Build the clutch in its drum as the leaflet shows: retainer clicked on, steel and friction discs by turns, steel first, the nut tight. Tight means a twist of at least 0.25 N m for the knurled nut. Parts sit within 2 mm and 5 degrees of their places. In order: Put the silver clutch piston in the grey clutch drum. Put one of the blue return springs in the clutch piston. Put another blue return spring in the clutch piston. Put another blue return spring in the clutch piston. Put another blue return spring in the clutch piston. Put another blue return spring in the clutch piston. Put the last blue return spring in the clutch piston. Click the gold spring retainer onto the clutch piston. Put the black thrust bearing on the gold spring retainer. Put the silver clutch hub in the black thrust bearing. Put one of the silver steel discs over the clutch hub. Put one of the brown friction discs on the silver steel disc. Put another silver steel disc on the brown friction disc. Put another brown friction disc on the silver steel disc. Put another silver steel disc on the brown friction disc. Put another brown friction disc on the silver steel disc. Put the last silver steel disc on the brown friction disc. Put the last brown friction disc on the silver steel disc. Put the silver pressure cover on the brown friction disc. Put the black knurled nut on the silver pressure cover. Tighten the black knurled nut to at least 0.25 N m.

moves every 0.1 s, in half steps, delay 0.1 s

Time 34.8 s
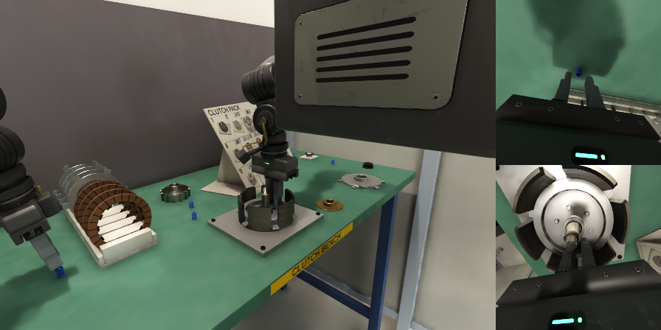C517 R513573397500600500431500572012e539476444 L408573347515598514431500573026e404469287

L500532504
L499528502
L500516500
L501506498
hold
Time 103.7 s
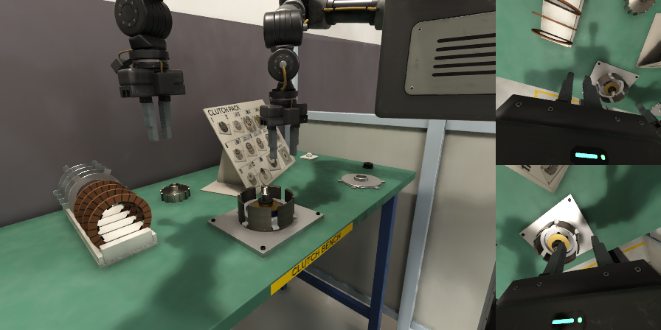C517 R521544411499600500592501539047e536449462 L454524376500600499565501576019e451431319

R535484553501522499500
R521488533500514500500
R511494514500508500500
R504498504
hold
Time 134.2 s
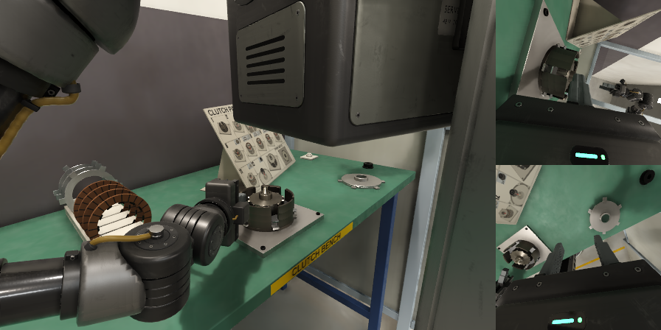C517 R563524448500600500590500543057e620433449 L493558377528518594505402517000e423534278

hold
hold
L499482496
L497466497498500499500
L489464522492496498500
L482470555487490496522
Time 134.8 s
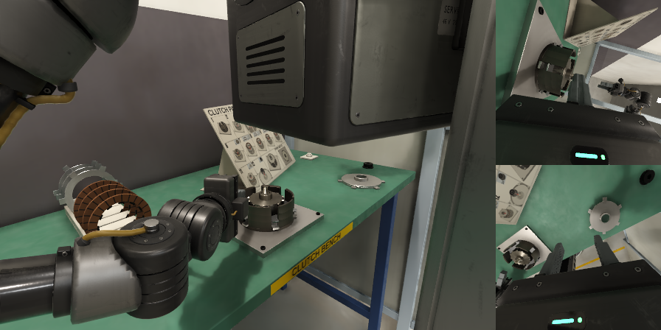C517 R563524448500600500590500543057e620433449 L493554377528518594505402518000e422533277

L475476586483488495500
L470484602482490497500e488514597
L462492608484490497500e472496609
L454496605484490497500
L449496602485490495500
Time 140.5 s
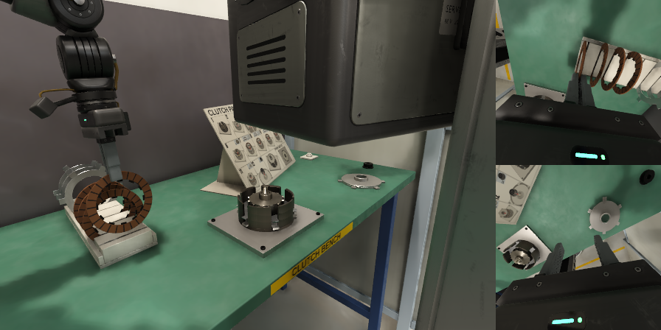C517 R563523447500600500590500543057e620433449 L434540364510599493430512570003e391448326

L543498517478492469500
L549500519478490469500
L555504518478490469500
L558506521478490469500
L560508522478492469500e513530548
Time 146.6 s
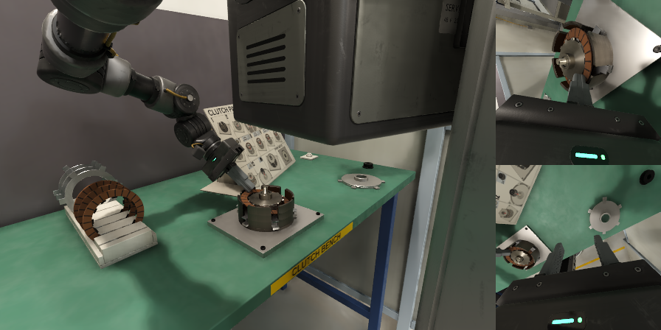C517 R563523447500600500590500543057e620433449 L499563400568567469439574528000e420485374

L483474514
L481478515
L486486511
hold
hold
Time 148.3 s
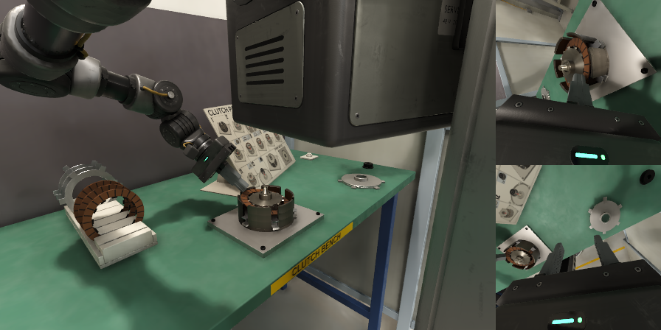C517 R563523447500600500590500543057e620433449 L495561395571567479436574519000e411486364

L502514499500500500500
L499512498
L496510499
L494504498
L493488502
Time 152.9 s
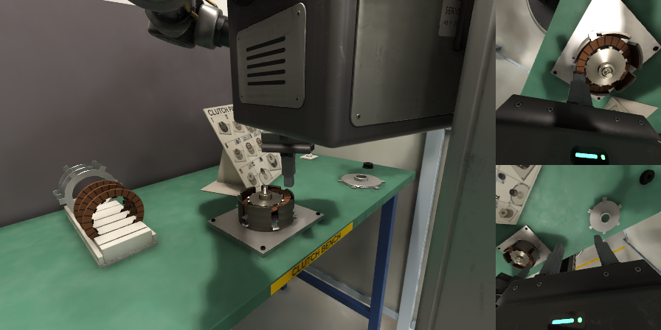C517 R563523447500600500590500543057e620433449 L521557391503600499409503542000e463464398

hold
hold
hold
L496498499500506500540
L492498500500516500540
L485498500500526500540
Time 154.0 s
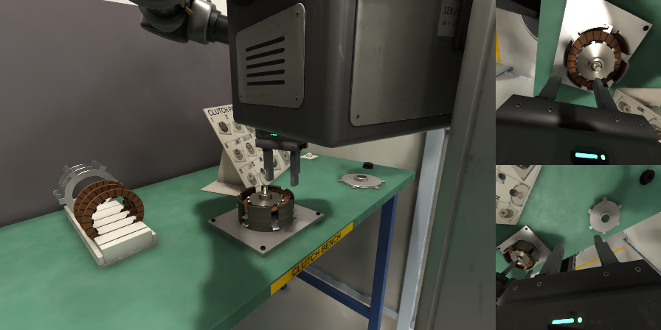C517 R563524448500600500590500543057e620433449 L516555391502600499426502567065e460461397

L479500502500542500500e491486495
L479502500499540502500
L479502502501540502500
L479502500502540501500
L481504501502540501500
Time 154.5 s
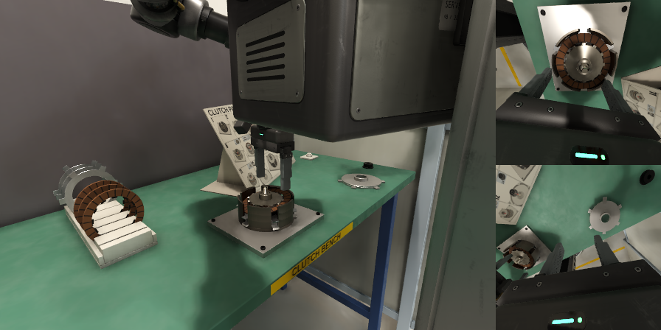C517 R563524448500600500590500543057e620433449 L510555392500600499455501589095e456459396

L484510499502540501500
L490520499500538500500
L496526499500536500500
L498524501500526500500
L499518502500518500500
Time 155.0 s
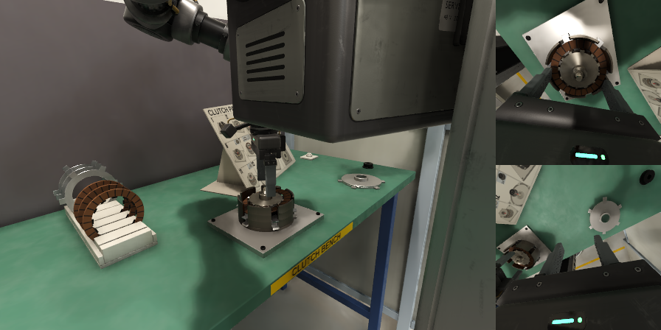C517 R563523448500600500590500543057e620433449 L507559392500600500489500599095e453461395

L500510500
hold
hold
hold
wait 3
L498514499
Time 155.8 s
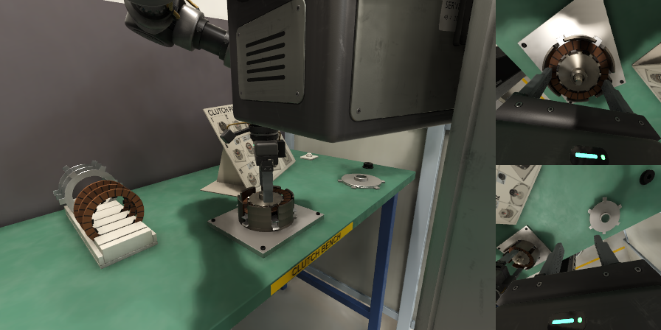C517 R563524448500600500590500543057e620433449 L507561392500600500496500600095e454463395

L498526501
L500526500
L502516501
L502508499
L502504499
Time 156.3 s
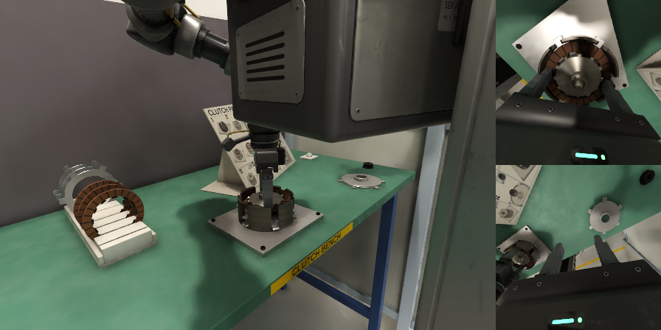C517 R563524448500600500590500543057e620433449 L507566392500600500496500600095e454467395

L502506499
L504508499500502500500
hold
hold
hold
hold
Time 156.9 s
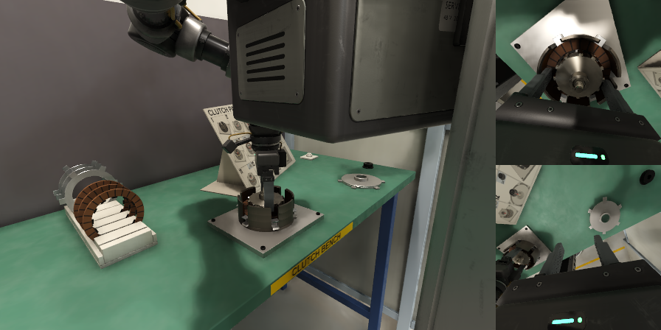C517 R563524448500600500590500543057e620433449 L507567392500600500497500600095e455468396

hold
hold
hold
L500482500
L499462502
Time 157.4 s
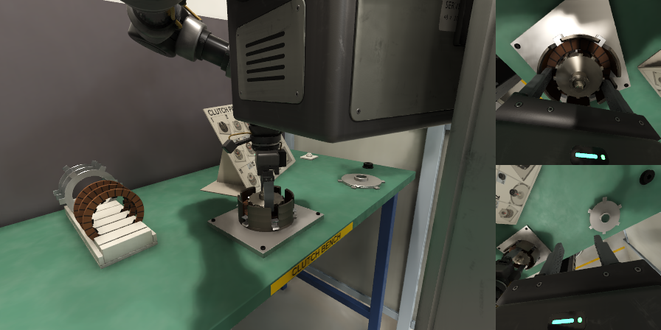C517 R563523448500600500590500543057e620433449 L507567392500600500497500600095e455468396

L500440500e496444499
L494428498500498500460e491430495
L475430501500488500460
L451440504500476500460
L423452507500474500460
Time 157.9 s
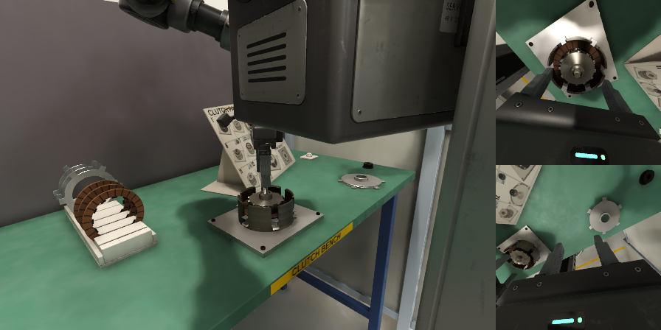C517 R563523448500600500590500543057e620433449 L504551392500600500492500600085e452455394

L402460509500476500460
L393470510498478499460
L395476511498482499473
L395476511499484502500
L393474510499484502500e420476431
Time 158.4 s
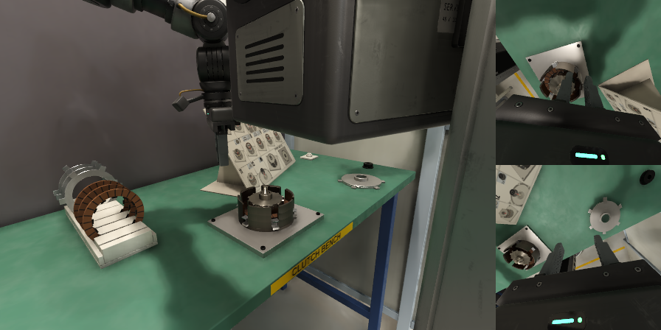C517 R563524448500600500590500543057e620433449 L479542395501600500473500596022e429447382

L390478512500484500500e426478426
L388480513500484500500
L385482510500484500500
L385482508500486500500
L385482508499486502500
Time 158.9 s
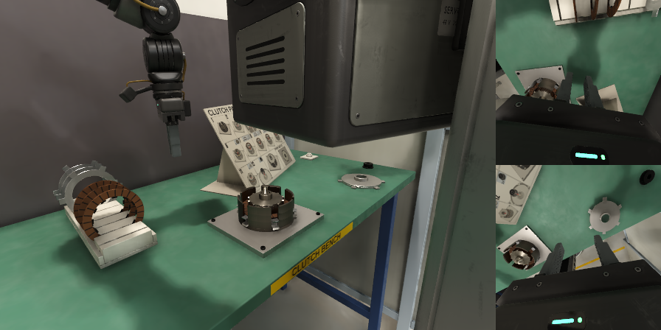C517 R563523448500600500590500543057e620433449 L451537398501600500459501591022e410442363

L389482509501484502500
L389486509501484502500e471492450
L386488510500484500500e476494455
L383490509500482500500e480500463
L385494508500482500500e484504470
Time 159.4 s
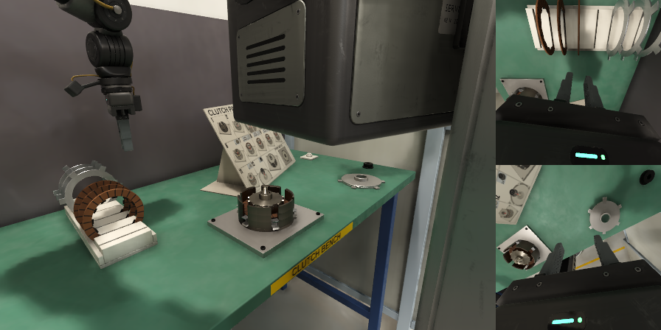C517 R563523448500600500590500543057e620433449 L422533400501600500447501585022e401441349

L389500509499480502500e491504483
L395506511499476502500
L422522508501480502500
L451536504501486502500
L477540501499492502500
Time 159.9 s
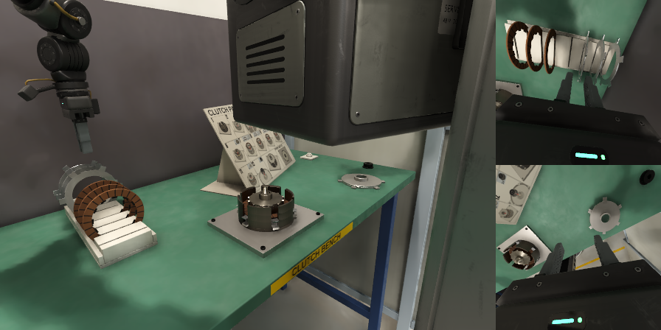C517 R563524448500600500590500543057e620433449 L397536402501600500433500574022e398444345

L494536500
L502522501
L504510501502500501500
hold
hold
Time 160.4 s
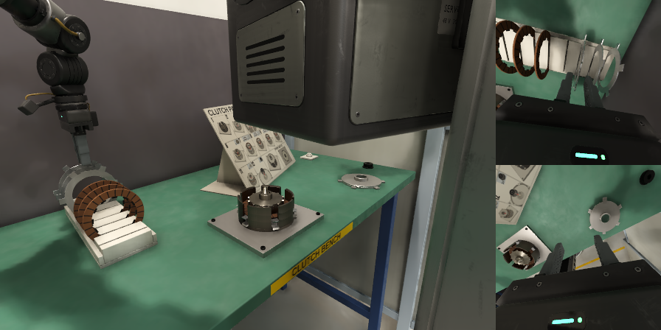C517 R563524448500600500590500543057e620433449 L395542402500600500431500573022e398449346

hold
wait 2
L501514502
L503526505
L503532505
L503530503
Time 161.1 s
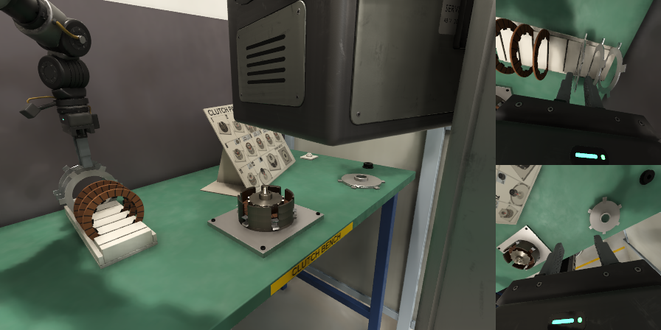C517 R563523448500600500590500543057e620433449 L396544403500600500431500573022e398450347

L502526501500498500500
L502522499
L500512500
hold
hold
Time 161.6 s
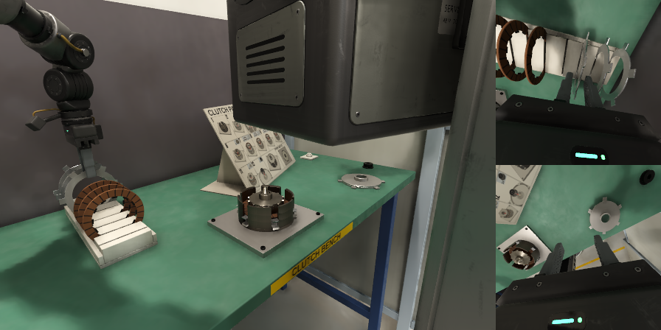C517 R563524448500600500590500543057e620433449 L396550403500600500431500572022e398454348

hold
L500500500500500500478
hold
hold
hold
hold
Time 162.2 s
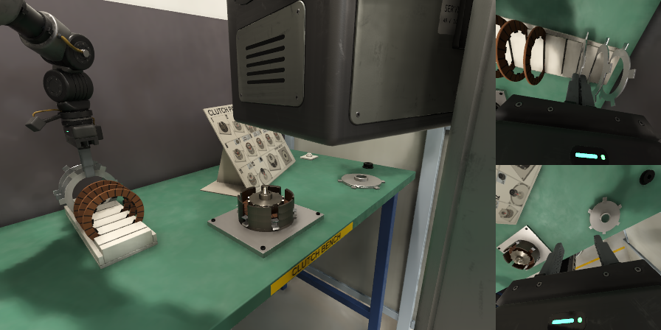C517 R563524448500600500590500543057e620433449 L396551403500600500431500572002e398454348

hold
L500490500
L501472498
L502450499
L504436501501498498500e502462492
L506428502501490490500e501460488
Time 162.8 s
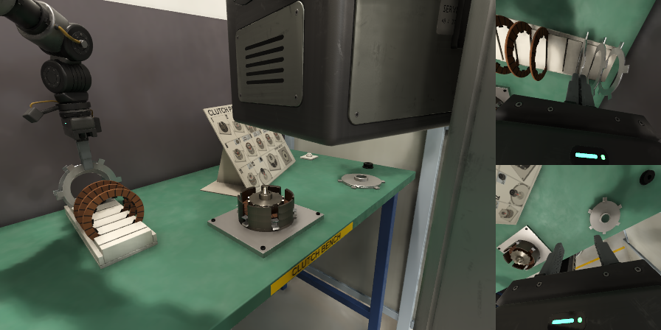C517 R563524448500600500590500543057e620433449 L396544403500600500431500572002e398451347

L510430503503482482500e496468478
L515432506505474474500e493476473
L521438513506472473500
L528446517506470473500
L537454517508472473500
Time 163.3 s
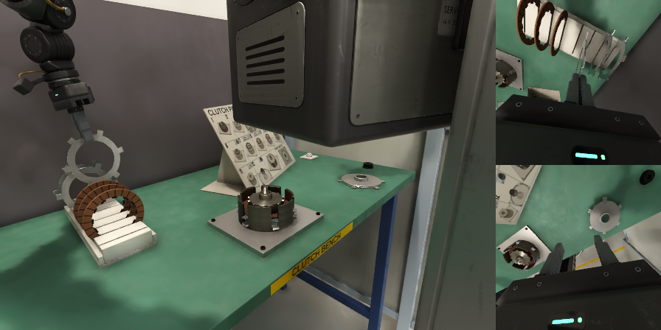C517 R563524448500600500590500543057e620433449 L400527405518598506419511558002e397444342

L543462517508472473500
L547470516506470473500
L552480513506470473500
L557488511507472471500
L560494507508472471500
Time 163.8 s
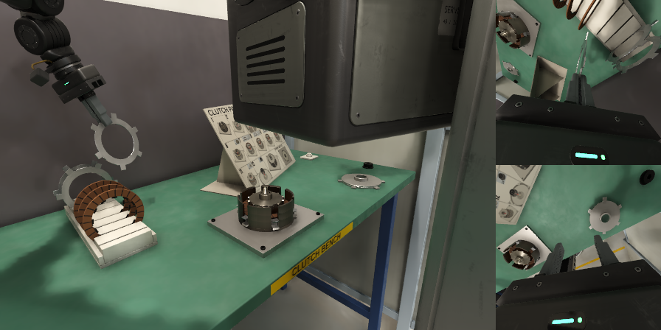C517 R563524448500600500590500543057e620433449 L412519409537591519411529537002e394447336

L567500505508472471500
L572504502508472473500
L573510501506472473500e483544453
L574514497507472471500e489544453
L576516491508470471500e487546446
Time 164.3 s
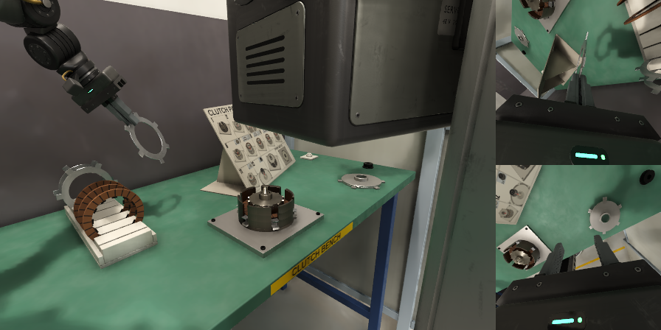C517 R563523448500600500590500543057e620433449 L429520410551579535414548516002e389458324

L578520483508470471500
L581524480508470471500
L584530477507472471500
L586532475507472471500
L590534472508472471500
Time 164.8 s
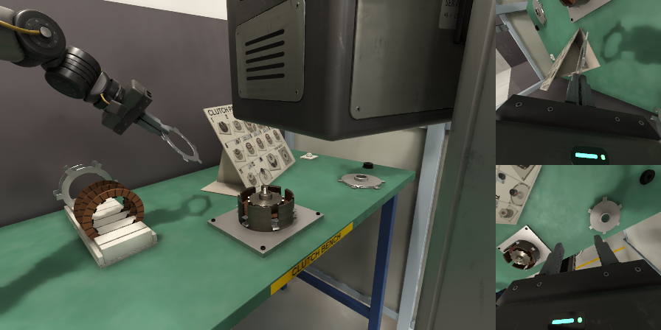C517 R563524447500600500590500543057e620433449 L449527406557563553426568499002e387470312

L591534468508472471500
L592534464508472471500e509562484
L590534462508470473500
L589534459506470473500
L589532459507472471500
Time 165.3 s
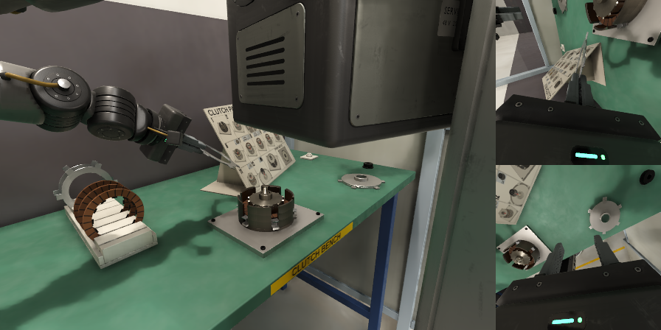C517 R563523448500600500590500543057e620433449 L472535398553545572447584487002e389485307

L586532456508472471500
L580530455508472473500
L574528455506470473500
L568526460506470473500
L563526464508470473500
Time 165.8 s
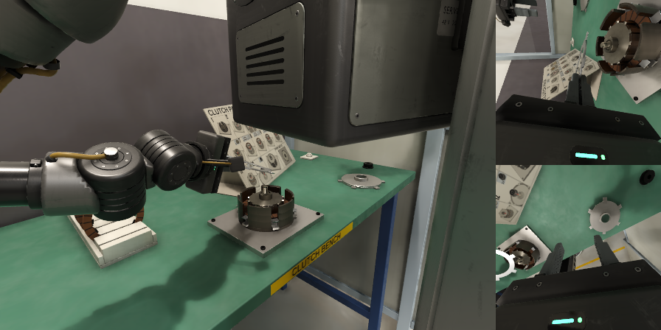C517 R563523448500600500590500543057e620433449 L492542388543528586474595482002e403517301

L551526469508472473500
L541532474506476479500
L531542478504484487500e565544471
L521544485502492494500
L510540495
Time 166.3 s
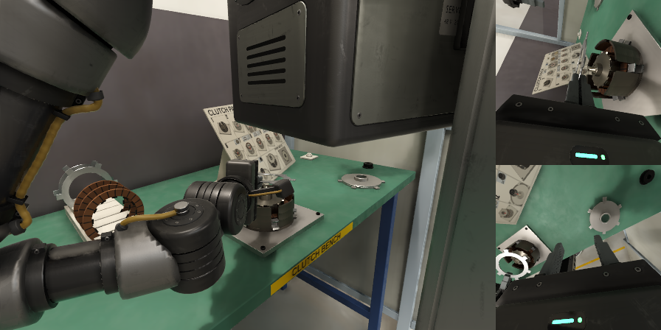C517 R563523448500600500590500543057e620433449 L503551381529518594494598483002e426540288

L502528499
L500516500
hold
L500502500
hold
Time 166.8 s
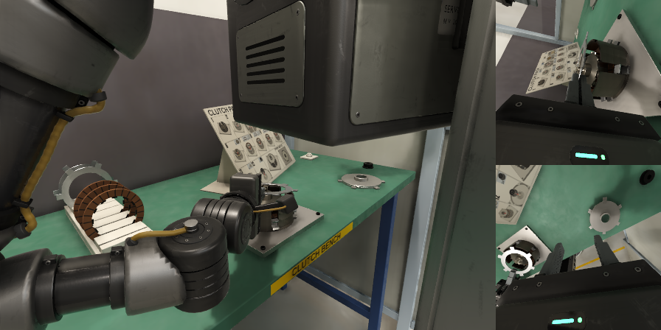C517 R563524448500600500590500543057e620433449 L503556381529518594495598483002e428541288

L500500500501500498500
L500498500
hold
hold
L498508501502498501500
L496516501
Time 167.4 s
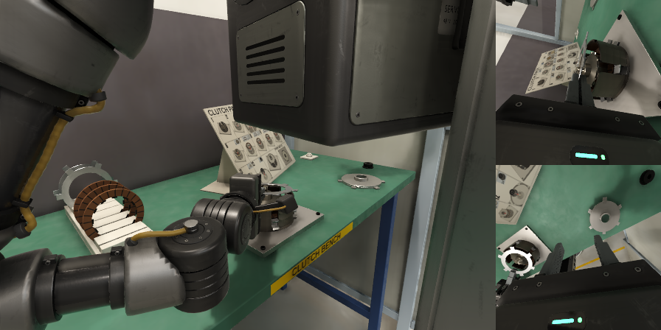C517 R563524448500600500590500543057e620433449 L503556381529518594495598483002e428541288

L498520501500498500500
L498518499500498500514
L500510500500500500506
L499504498
L497502489
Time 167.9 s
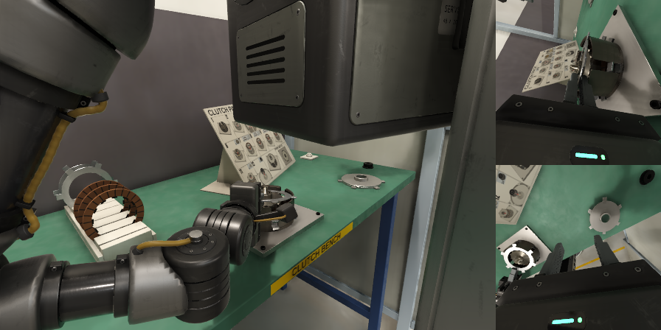C517 R563523448500600500590500543057e620433449 L503560381528517595495599484011e429542288

L495498482
L491496472
L491494468
L494494471
L495496480
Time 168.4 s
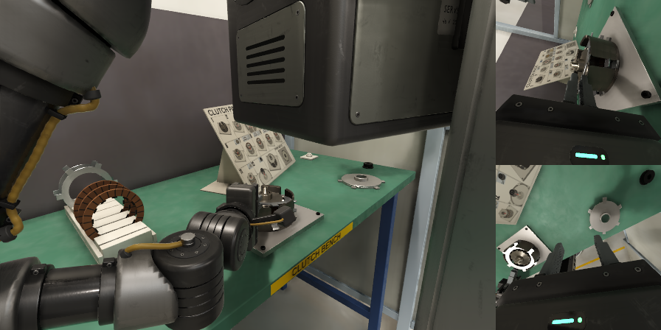C517 R563524448500600500590500543057e620433449 L501560376528517595495598483006e427539284

L497498491
L499500498
hold
hold
hold
L497482495
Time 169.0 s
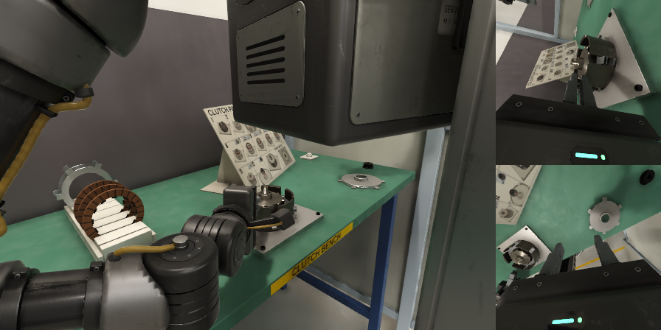C517 R563524448500600500590500543057e620433449 L501559373528517595495598483006e426538282

L496468493499502502500
L494466500497510510500
L492474514494520519516e451470533
L484480535495526526500e432456559
L478486548495528526500
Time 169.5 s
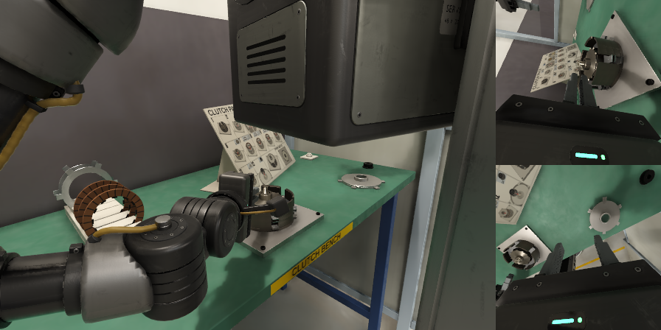C517 R563523447500600500590500543057e620433449 L500553374533521592487598482008e421534283

L472492552494530527500
L469496549492530527500
L466498544492530529500
L467500540492530529500
L465500535492530529500
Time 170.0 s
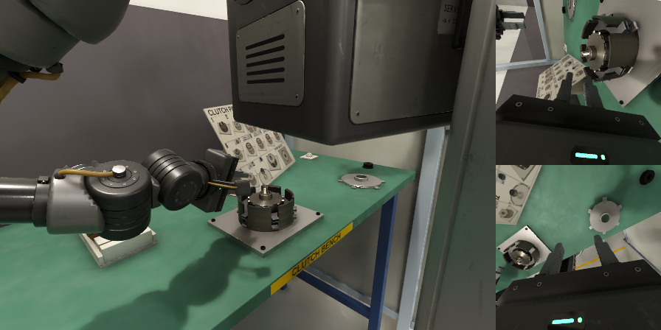C517 R563524448500600500590500543057e620433449 L493551386548535580460590484022e403518301

L464500529492530527500
L467500521492530527500
L468500516492532529500
L466498511492532529500
L462498508492530527500
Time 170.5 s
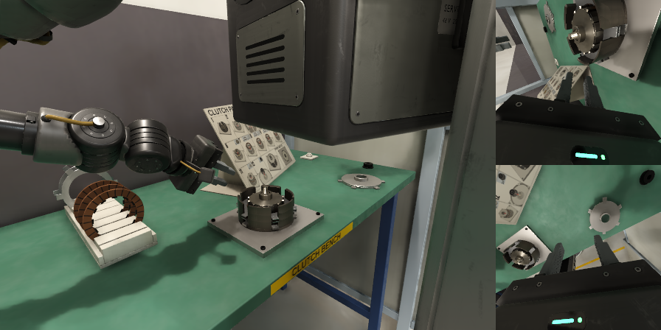C517 R563524448500600500590500543057e620433449 L484551393556553564436577492022e394498314

L462496503492528527500
L461494499492530529500
L460492494492530529500e492438535
L457492491492530529500
L455490489492530527500
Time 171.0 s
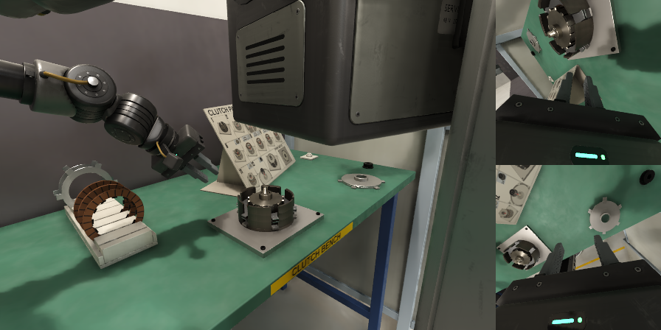C517 R563524448500600500590500543057e620433449 L474550393555570545419559507022e390483322

L452488486494530527500
L451486481494530527500
L448484478492530529500
L447484476492532529500
L445484473492532529500
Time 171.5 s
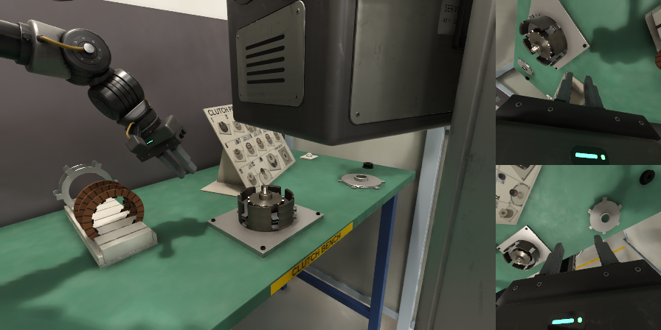C517 R563523448500600500590500543057e620433449 L461547389545585528411539526022e390471326

L442482470492530527500e502450507
L438478469492530529500
L435476466493530529500
L435478464493530529500
L435480464492532527500
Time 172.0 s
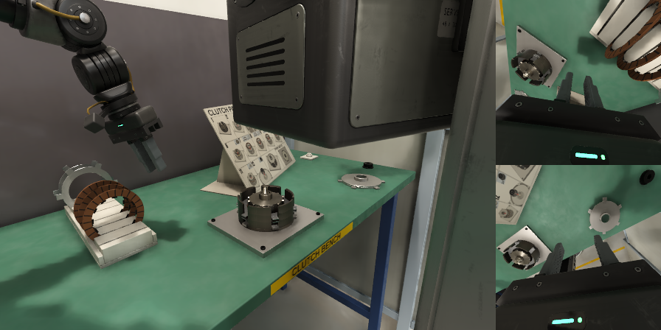C517 R563524448500600500590500543057e620433448 L445541382528595512414519547022e390459327

L438484469492530527500
L441488472492530527500e506462508
L447496476492528527500e511458518
L459512482494522521500e506470514
L471526485496514513500e507484512
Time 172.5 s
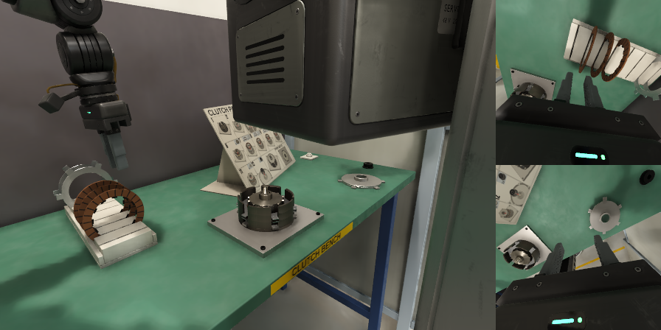C517 R563523448500600500590500543057e620433449 L430537374506600502426503567022e391450327

L482532491498508506500
L491532495
L499524498
L502512501
hold
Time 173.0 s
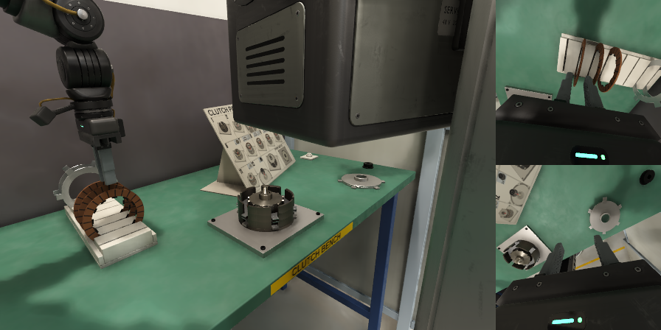C517 R563523448500600500590500543057e620433449 L425544372500600500431500572022e391450329

hold
L502502499
L501502498
hold
hold
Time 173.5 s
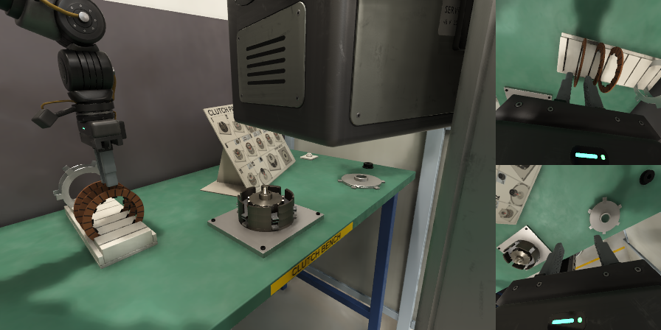C517 R563524448500600500590500543057e620433449 L426545372500600500431500572022e391451329

hold
L500510500
L498522501
L496528499
L496526499
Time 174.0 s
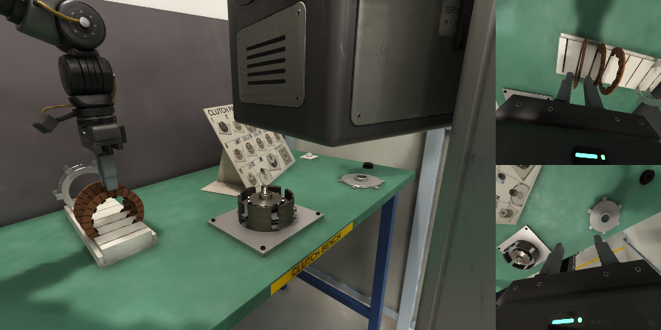C517 R563524448500600500590500543057e620433449 L425548373500600500431500572022e391452330

L499522498
L500518500
hold
hold
hold
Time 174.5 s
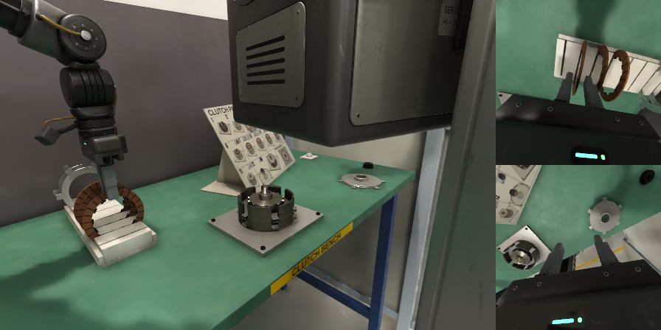C517 R563524448500600500590500543057e620433449 L425552372500600500431500572022e391456330

L500500500500500500478
hold
hold
hold
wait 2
L500490500
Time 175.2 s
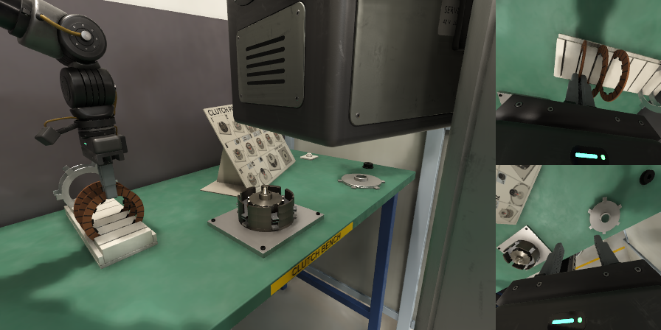C517 R563524448500600500590500543057e620433449 L425552372500600500431500572003e391456331

L500472500
L502454501
L504444501499500498500e504460493
L510448501494498492500
L522464502485494481500
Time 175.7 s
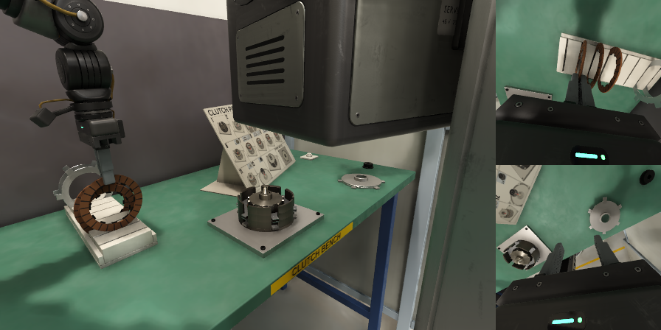C517 R563523448500600500590500543057e620433449 L425543373502600499431502572003e391450329

L537478509479492473500
L552488513478492469500
L562494516478492469500
L568498516478492469500
L572500517478492469500
